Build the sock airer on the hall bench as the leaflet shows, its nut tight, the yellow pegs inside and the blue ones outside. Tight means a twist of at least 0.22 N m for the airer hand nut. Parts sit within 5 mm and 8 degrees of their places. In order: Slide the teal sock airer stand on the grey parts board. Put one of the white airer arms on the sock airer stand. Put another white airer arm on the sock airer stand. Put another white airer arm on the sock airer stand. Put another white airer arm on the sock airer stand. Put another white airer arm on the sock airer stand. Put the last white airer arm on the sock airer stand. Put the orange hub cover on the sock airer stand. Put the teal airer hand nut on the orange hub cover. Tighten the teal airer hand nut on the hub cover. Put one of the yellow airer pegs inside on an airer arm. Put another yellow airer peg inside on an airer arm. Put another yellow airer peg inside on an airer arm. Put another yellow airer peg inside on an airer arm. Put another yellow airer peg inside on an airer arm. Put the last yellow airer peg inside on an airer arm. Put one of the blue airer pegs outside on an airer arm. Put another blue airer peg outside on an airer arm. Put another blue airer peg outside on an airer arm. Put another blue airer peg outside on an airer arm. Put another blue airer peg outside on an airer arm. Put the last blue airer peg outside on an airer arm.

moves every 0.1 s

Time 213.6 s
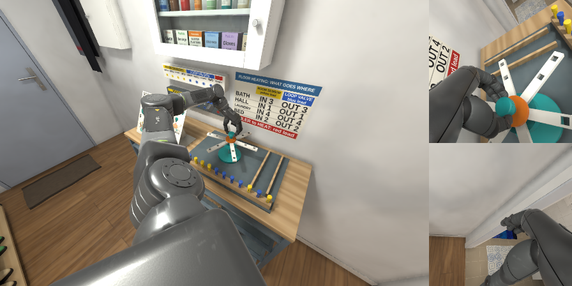C540 R643508245500600500591500542096t515488623i521606624m504606625r487607622l472604602e595510180 L524616404500600500411500546026t515474624i524433626m506433625r490457556l478458551e454558358 E565540

L499499498500548500500t500498500i500501500m500501500
L499499498500532500500t500501500i500499500m500499500
Lt500501500i500498500m500498500
L499499498500501501500t499502500i500498500m500497500
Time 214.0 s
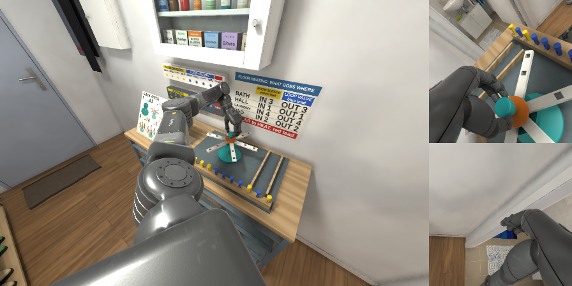C540 R643508245499600500591501542096t515488623i521606624m504606625r487607622l472604602e595510180 L524616403501600500435501576030t515476625i524431626m506431626r490457556l478458551e468564361 E565540

L499499498500489501500t499502500i500497500m500497500
L499499499500479501500t500506500i500493500m500494500r500501502l500501501
L499499499501462500500r500502504l500501503
L499498499501448500500r500504505l501502506
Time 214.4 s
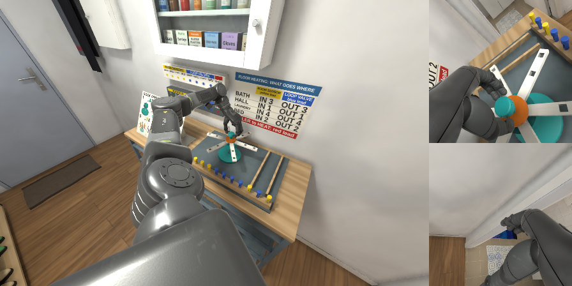C540 R643508245499600500591501542096t515488623i521606624m504606625r487607622l472604602e595510180 L524616404499600500413499549041t515481625i524425626m506426626r490458558l478459552e460561359 E565540

L499497498500442500500i499499500r500502506l500501504
L499497497500444499500r500500504
L500498498500450499500r500499503l500500502e468479484
L500498498501457499500r500500502
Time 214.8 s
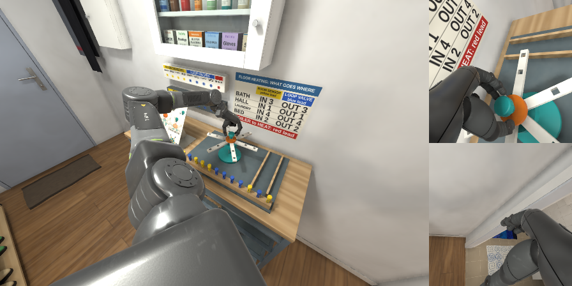C540 R643508245499600500591500542096t515488623i521606624m504606625r487607622l472604602e596510180 L524616404499600499402499480042t515482625i523425626m506425626r490459564l478460557e444551353 E565540

L501498499501461499500r500500502
L501499499501463500500r500500502l500500502
L501499499500464499500
L501498498500464499500
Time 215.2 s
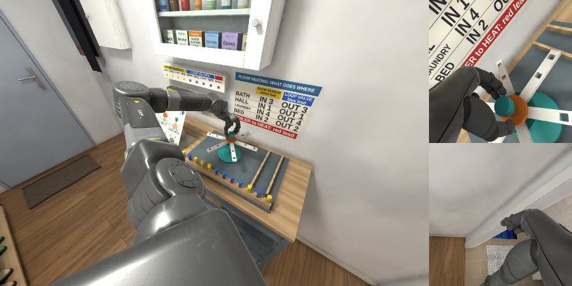C540 R643508245499600500591501542096t515488623i521606624m504606625r487607622l472604602e595510180 L524616404500600500422499437042t515482625i523425626m506425626r490459566l478460559e440547351 E565540

L500498499500464500500l501500501
L500498499500460500500
L501498500501454500500l501501501
L501499499501448500500
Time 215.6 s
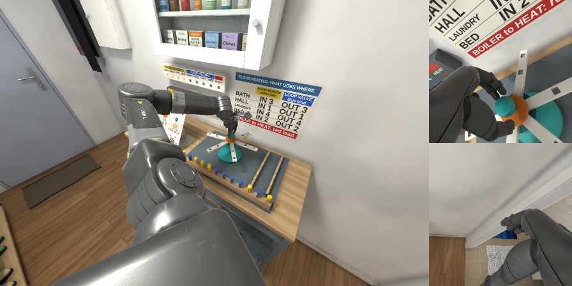C540 R643508245500600500591500542096t515488623i521606624m504606625r487607622l472604602e596510180 L524616404500600500467500406042t515482625i523425626m506425626r490460566l479461560e442548352 E565540

L500499499501442500500
L500499499500437500500
L500498500500435501500
L501499499499437501500t500496500i500504500m500504500e554535514
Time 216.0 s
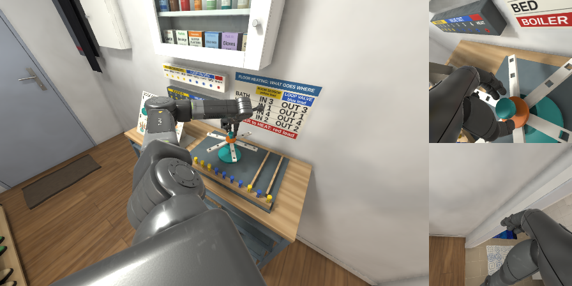C540 R643508245500600500591500542096t515488623i521606624m504606625r487607622l472604602e595510180 L524616404501600500546500411042t515482625i523425626m506425626r490460566l479461560e456561358 E565540

L500499497499450501500t500494500i500506500m500506500
L500499497500467501500t500494500i500506500
L499499497500483501500t500495500i500507500m500506500
Lt500495500i500507500m500506500
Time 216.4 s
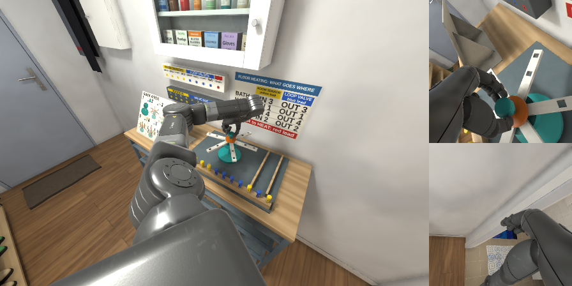C540 R643508245499600500591501542096t515488623i521606624m504606625r487607622l472604602e595509180 L524616404500600500577500437029t515476625i524432626m506432626r490460566l479461560e468567360 E565540

Lt500499500i500507500m500506500
Lt500497499i500503499m500502499
Lt500492498i499504498m500503498r500500499l500500499
L500499498500504500500t501486497i499505498m500504498r500500497l500500497
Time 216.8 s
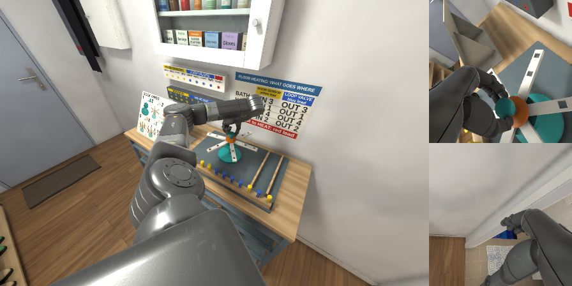C540 R643508245499600500591500542096t515488623i521606624m504606625r487607622l472604602e595509180 L524616404500600500577500437027t515476625i524434626m506434626r490460566l479461559e469568360 E565540

L500498498500512500500t501486497i499506498m500505498l501500497
L499498499500527500500i499507498r500500497
L499498499500545500500t501488497r500500497l501499497
L499498499500557500500
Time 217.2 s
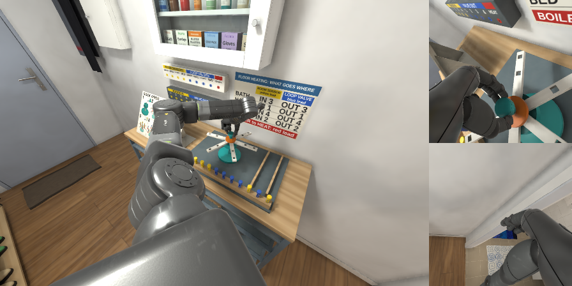C540 R643508245499600500591501542096t515488623i521606624m504606625r487607622l472604602e595509180 L524616404500600500545500411026t516475625i524434625m506434625r490460562l479461556e461564360 E565540

L499498499500563500500r500500497
L499499498500564500500t500488497r500500497l500500498
L500499498500564499500
L500499498500558499500r500499497l500500498
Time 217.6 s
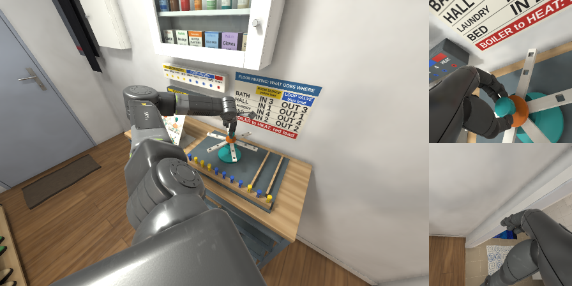C540 R643508245499600500591501542096t515488623i521606624m504606625r487607622l472604602e596509180 L524616404499600500464499407026t516474624i524433626m506433625r490460559l479460553e445550354 E565540

L499498498500549499500
L499498498500540499500
L499499498500537499500i499508498m500506498r499499499l500499499
L499499499500535499500
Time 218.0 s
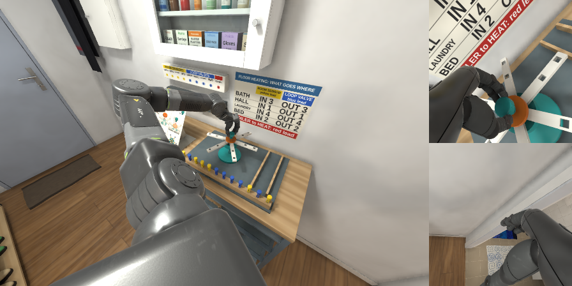C540 R643508245499600500591501542096t515488623i521606624m504606625r487607622l472604602e595509180 L524616403499600500421500439026t515474624i524433626m506433625r490459557l479460552e440545350 E565540

L499498499500535500500
L499498499499535500500r500499499l500499499
L500499498499536500500
L500499498499541499500
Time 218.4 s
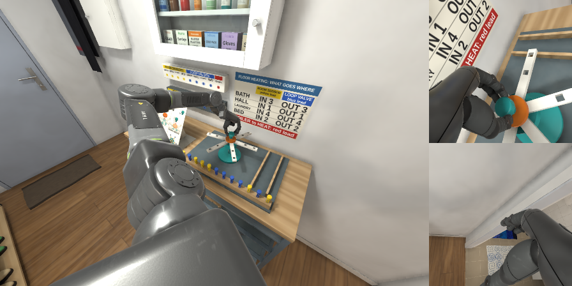C540 R643508245499600500591501542096t515488623i521606624m504606625r487607622l472604602e595510180 L524616404499600500402499481026t515474624i524433626m507433625r490458556l478458551e442549352 E565540

L500498498500546499500
L499498498500552499500t500492498i499506498m500505498r500499500
L499499499500558500500t500493499i499506499
L499499498500554500500t500496499i500503499m500502499
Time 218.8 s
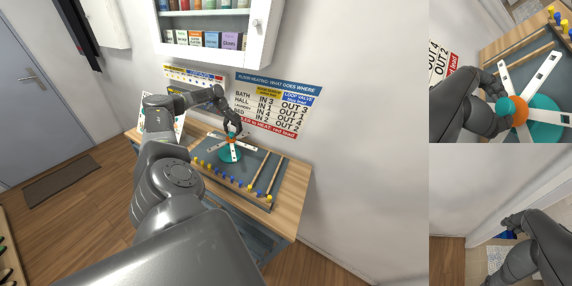C540 R643508245500600500591500542096t515488623i521606624m504606625r487607622l472604602e595509180 L524616404500600500413500549027t516474624i524433626m507433625r490457556l478458551e455559358 E565540

L499498498500541500500t499500500i500501500m500501500r500501500
L499498498500523501500t500501500i500499500m500499500
Lt500501500i500498500m500498500
L499499498500496501500t500502500i500497500m500497500
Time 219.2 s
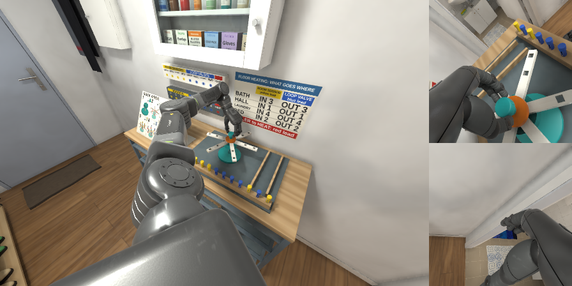C540 R643508245499600500591501542096t515488623i521606624m504606625r487607622l472604602e595509180 L524616403500600500430500571030t516476624i524431626m507431625r490458556l478458551e467564360 E565540

L499499498500486500500t500502500i500497500m500497500
L499499499501472500500t500506500i500494500m500493500r500501504l500501503
L499498499501456500500t500505500
L499498498500445500500m500496500r500503505l501502506
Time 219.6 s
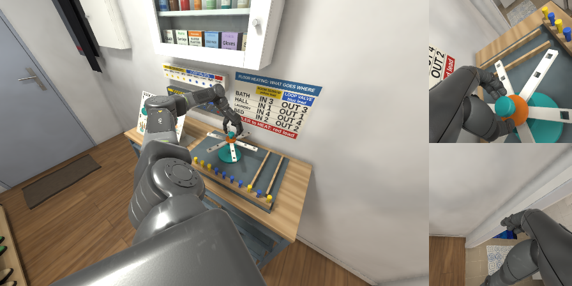C540 R643508245499600500591501542096t515488623i521606624m504606625r487607622l472604602e595509180 L524616404499600500407499536041t515481624i524425626m507425625r490459559l478459553e456560358 E565540

L499498497500444499500r500501505l500501504
L500498498500448499500r500500504l500500503
L500498498501454499500r500499503l500500502
L501498499500460499500r500500502
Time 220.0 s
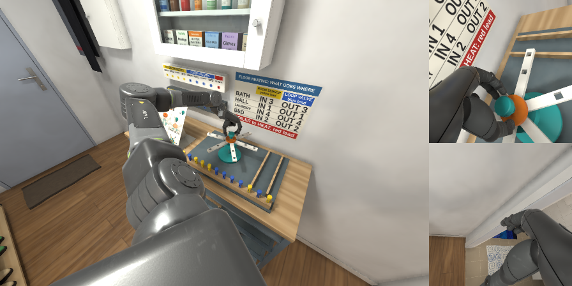C540 R643508245499600500591500542096t515488623i521606624m504606625r487607622l472604602e596510180 L524616404499600500404499471043t515482624i524425626m507424625r490460564l478460558e443548353 E565540

L501498499500464500500r500500502l501500502e493484494
L501498499500466500500
L500499498500466500500l500500501
L500498498501465499500l500501501e500500500
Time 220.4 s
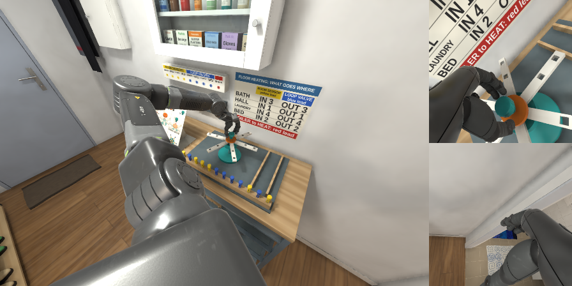C540 R643508245499600500591501542096t515488623i521606624m504606625r487607622l472604602e595510180 L524616403499600499426499432043t515482624i524425626m507424625r490460566l479460559e441543351 E565540

L500499498501465499500
L501498499501460500500
L500499500500453500500
L501498500500445500500
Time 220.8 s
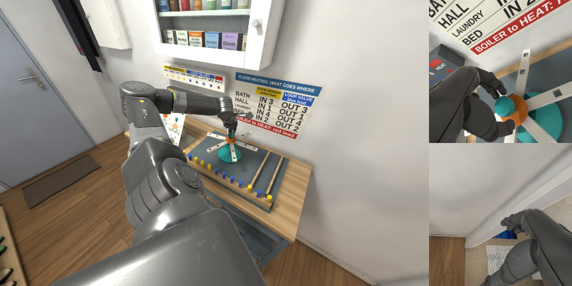C540 R643508245499600500591500542096t515488623i521606624m504606625r487607622l472604602e596510180 L524616404500600499473499404043t515482624i524425626m507424625r490460566l479461560e444547353 E565540

L500498500500440500500
L500499499500437501500
L500499499500436501500
L500499498500442501500t500495500i500505500m500505500
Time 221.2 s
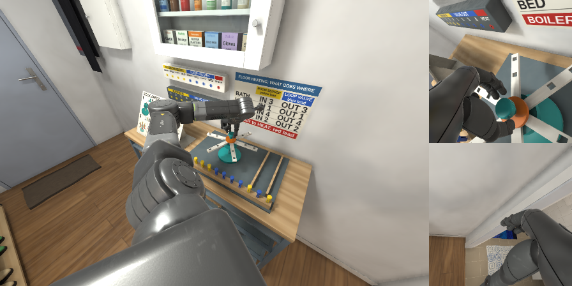C540 R643508245500600500591500542096t515488623i521606624m504606625r487607622l472604602e595510180 L524616404501600500552500415043t515482624i524425626m507424625r490460566l479461560e458563359 E565540

L500499497500456501500i500506500e541527506
L500500497499472501500t499495500i500506500m500505500
L499499497499487501500t499496500i500506500m500506500
Lt500496500i500506500m500505500
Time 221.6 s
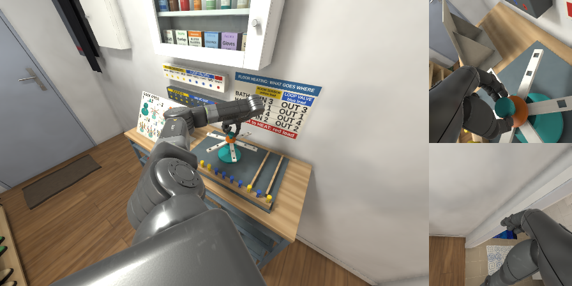C540 R643508245499600500591501542096t515488623i521606624m504606625r487607622l472604602e595510180 L524616404500600500577500437030t515476625i524432626m507432626r490460566l479461560e469571360 E565540

Lt500496500i500506500m500506500
Lt500500499i499501500m500506500
Lt500495499i499503499m500502499l500500499
Lt500490498i499505498m500503498r500500498l500499498
L500499498500503500500t501486497i499507498m499504497r500500497l501500497
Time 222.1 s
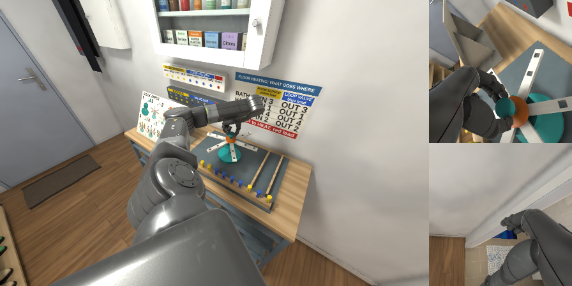C540 R643508245499600500591501542096t515488623i521606624m504606625r487607622l472604602e595510180 L524616404500600500577500436027t515475624i524434626m507434625r490460565l478461559e469571360 E565540

L500499498500510500500t500491498i499505498m499503498l501499497
L499499499500523500500m500504499r500500497
L499499499500541500500i499506499r500500497l501500498
L499498499500555500500l500500498
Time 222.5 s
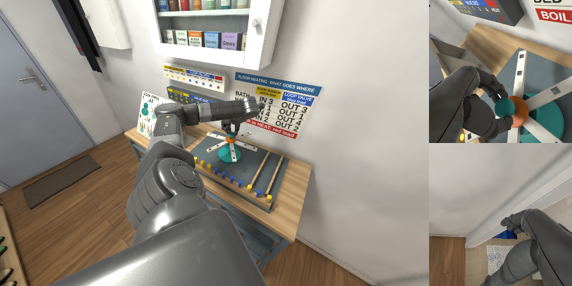C540 R643508245499600500591501542096t515488623i521606624m504606625r487607622l472604602e595510180 L524616404500600500548500412027t515475624i524434626m506434625r490460561l479460556e462567359 E565540

L499498498500562499500t500491498r500500497l500500498
L500499498500564499500t500489498i499506498m500504498l500500498
L500499498500564499500t500488497i499507498m500505498r500499497l500499498e461456481
L499499497500560499500l500499498e475463484
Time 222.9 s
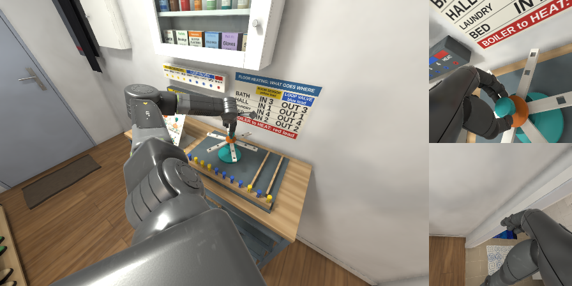C540 R643508245499600500591501542096t515488623i521606624m504606625r487607622l472604602e596510180 L524616404499600500468499405026t515474624i524433626m507434625r490459558l479460553e446550354 E565540

L499499498500549499500l500499498e485470488
L499499498500539499500t500490498i499508498r499499498
L500499498500534500500
L500499498500533499500
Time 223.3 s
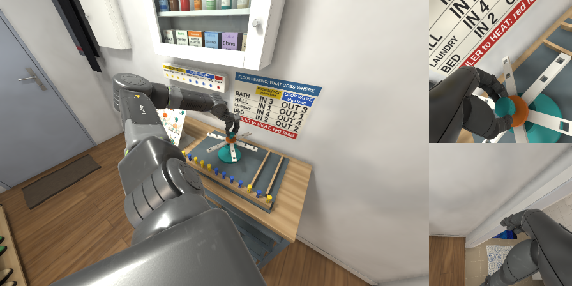C540 R643508245499600500591501542096t515488623i521606624m504606625r487607622l472604602e595510180 L524616403499600500424499435026t515474624i524433626m507433625r490458556l478459551e441542351 E565540

L499499499500533499500r500498499l500499499
L499499499500533499500
L499499499500533500500
L499499498500537500500
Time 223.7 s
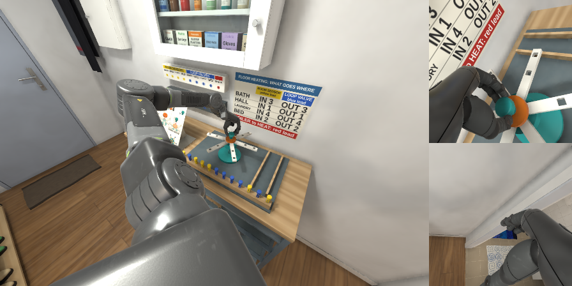C540 R643508245499600500591501542096t515488623i521606624m504606625r487607622l472604602e595510180 L524616404500600500404500473026t515474624i524433626m507433625r490457556l478458550e442546352 E565540

L499499498499543500500
L500499499499549500500
L500499499500555500500
L499499498500559500500t500492498i499506498m499505498
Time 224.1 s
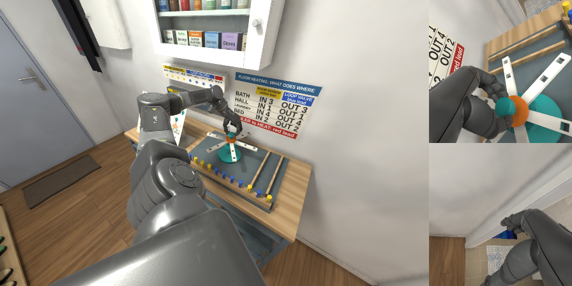C540 R643508245499600500591500542096t515488623i521606624m504606625r487607622l472604602e595510180 L524616404500600500407500538026t515474624i524433626m507433625r490457556l478458550e451557357 E565540

L499499498500550500500t500497499i500502499m500502499
L499499498499534500500t500501500i500499500m500499500
L499498498500516501500t500501500m501498500
L499498498500504501500t499502500i500498500m500498500
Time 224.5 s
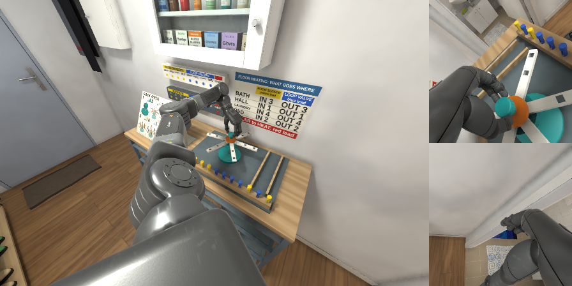C540 R643508245499600500591501542096t515488623i521606624m504606625r487607622l472604602e595510180 L524616403500600500430500571029t515476624i525432626m507432625r490457556l478458550e466566360 E565540

L499498498500492501500t500502500i500498500m500497500
L499499499500482500500t500505500i500494500m500494500r500501501l500500501
L499499499501465500500t500505500i499493500m500494500r500502504l500502504
L500498499501451500500l501503504
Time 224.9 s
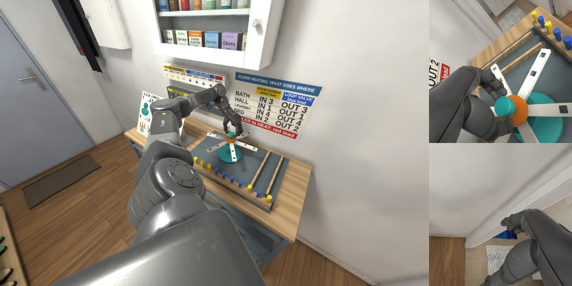C540 R643508245499600500591501542096t515488623i521606624m504606625r487607622l472604602e595510180 L524617404499600500411499546040t515481624i524426626m507426625r490458558l478459553e459563359 E565540

L499497498500444500500r500502506l500501504
L499498497500445499500r500500504l501500502
L500498497500450499500r500500503l500500502
L500499498500458499500i500501500r500500502
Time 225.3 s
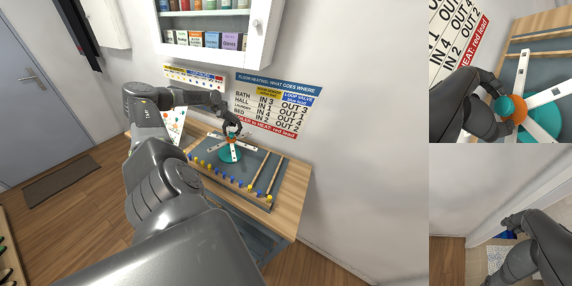C540 R643508245499600500591500542096t515488623i521606624m504606625r487607622l472604602e596510180 L524616404499600499402499479042t515482624i524424626m507425625r490459563l478460556e445548353 E565540

L501498499501464499500r500500502l500500502
L501499499501468499500r500500502
L501498498500468499500r500500502l501500502
L501498498500468500500
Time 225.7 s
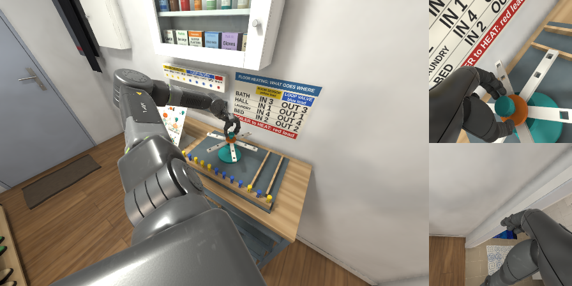C540 R643508245499600500591501542096t515488623i521606624m504606625r487607622l472604602e596510180 L524616404500600499420499440042t515482624i524425626m507425625r490459565l479460558e443539351 E565540

L501498498500468500500e502499501
L500499499500468500500l500500501e498514502
L500499500500463499500e499526505
L500499500501453500500
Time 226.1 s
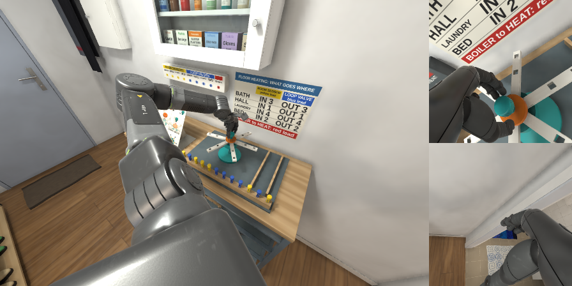C540 R643508245499600500591501542096t515488623i521606624m504606625r487607622l472604602e595510180 L524616404500600499455499411042t515482624i524425626m507425625r490459566l479461559e443542352 E565540

L501498500501444500500
L501498499501438501500
L500498499500435501500
L500499499500436501500
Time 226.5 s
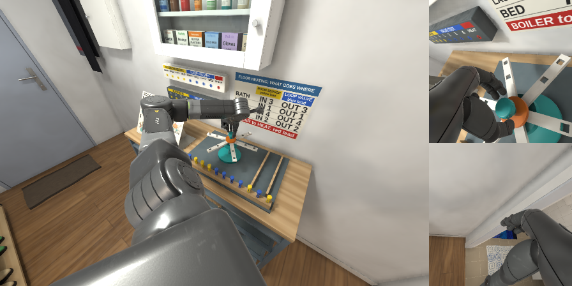C540 R643508245499600500591500542096t515488623i521606624m504606625r487607622l472604602e595510180 L524616404501600500534500406042t515482624i524425626m507425625r490459566l479461559e453559357 E565540

L499500498500442501500t500496500i500505500m500504500e551545509
L500500497499457501500m500505500
L499499497499472501500t500496500i500505500m500505500
L499499497499487501500t500496500i500505500m500505500
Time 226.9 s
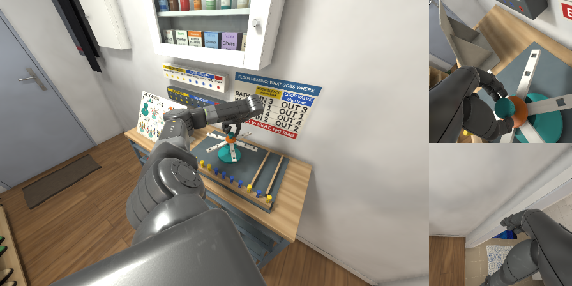C540 R643508245499600500591501542096t515488623i521606624m504606625r487607622l472604602e595510180 L524616404500600500576500435033t515478624i524430626m507430625r490459566l479461559e468572360 E565540

L499499498500495501500i500505500m500505500
L499499498t500497500i500506500m500505500
Lt500501500i500501500m500505500
L500499498500501500500t500498500i500502500m500501500
L500499498500507500500t500493499i499504499m500502499r500500499l500500499
